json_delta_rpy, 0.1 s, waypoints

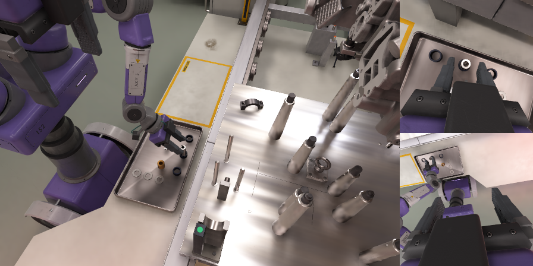R 454 -198 624, 0 0 -100, 0 -100 0, 94. L 491 64 75, 59 11 -80, 18 -98 0, 45. Camera 691 -403 852, -15 56 -81, 96 29 2

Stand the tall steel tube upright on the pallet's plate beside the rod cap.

{"right": {"position": {"x": 0.2, "y": 0.1, "z": -0.1}}, "left": {"position": {"x": 5.7, "y": 2.0, "z": -11.0}, "rotation": {"roll": 0.0, "pitch": 0.0, "yaw": -0.1}}}
